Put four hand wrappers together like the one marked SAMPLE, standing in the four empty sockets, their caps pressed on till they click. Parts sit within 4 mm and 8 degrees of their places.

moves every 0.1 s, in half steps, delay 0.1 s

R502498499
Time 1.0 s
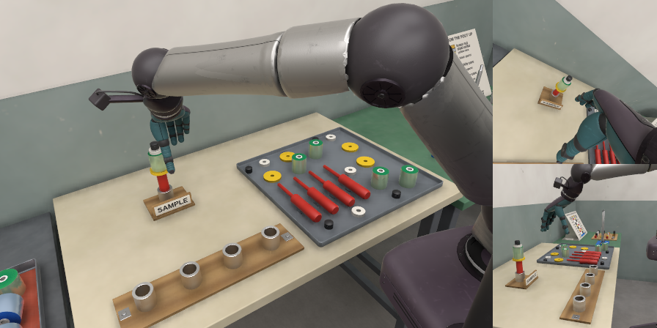C532 R452592417500600500479500598096t515488623i521606624m504606625r487607622l472604602e535526343

hold
Ri501500500r500489501l500498501
Ri502500500m501500500r500458494l502476507
Ri502500500m502500500r502437467l506446496
Rr503449447l507439468
Rr502476456l505461455
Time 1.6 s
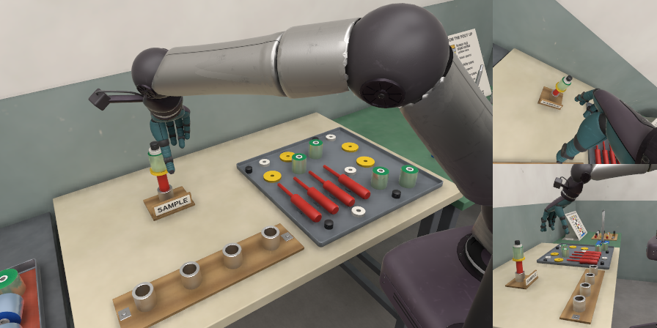C532 R452592417500600500479500598096t515488623i523605624m505606625r488563614l474577609e535526343

Rl501489465
Rr500500496l500501484
Rr500500498l500501494
Rr500501496l501500497 B502496500
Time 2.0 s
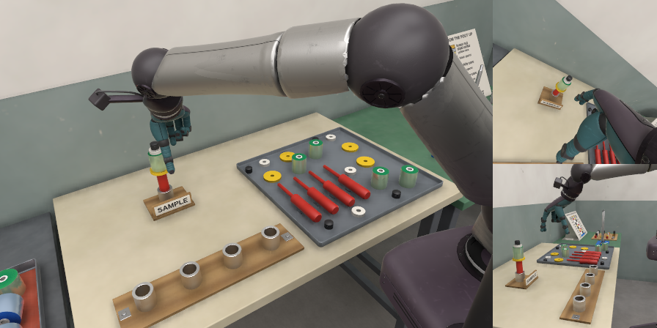C532 R452592417500600500479500598096t515488623i523606624m506606625r490539570l478539563e535526343

B506485500
Rr500500498 B512470500
Rr500500499 B518456501
B522448501
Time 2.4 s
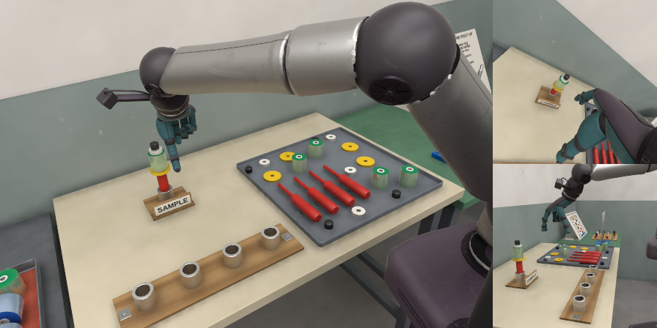C532 R457593420500600500479500598096t515488623i523606624m506606625r490540566l479539560e540526347

B522447501
B520452500
B516461500
B511474500
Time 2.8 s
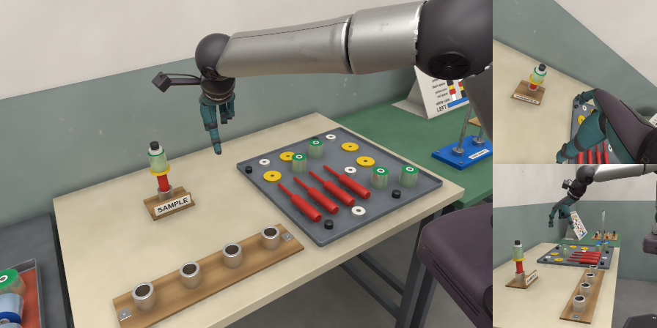C532 R477592434500600500479500598096t515488623i523606624m506606625r490540566l479539560e559526360

B505488500
hold
hold
hold
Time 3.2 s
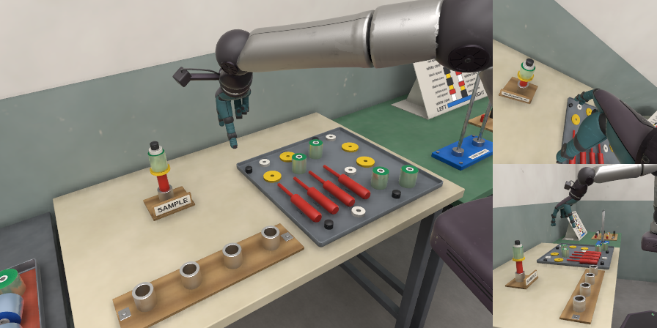C532 R483593438500600500479500598096t515488623i523606624m506606625r490540566l479539560e565526364

hold
hold
hold
hold
